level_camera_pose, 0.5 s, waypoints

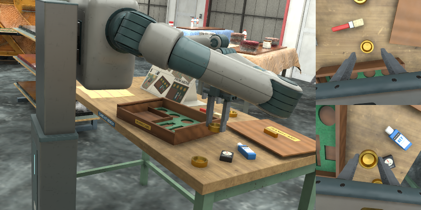R 256 433 1260, 0 100 1, 67 0 -74, 56. L 284 413 1583, 0 100 0, 67 0 -75, 75. Base. Camera 526, 2 28 96, 100 -9 0
R564608565500600501567500426056 L571603646500600500567500425075 B500500500

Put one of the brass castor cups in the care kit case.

R550603611500600500567500426053
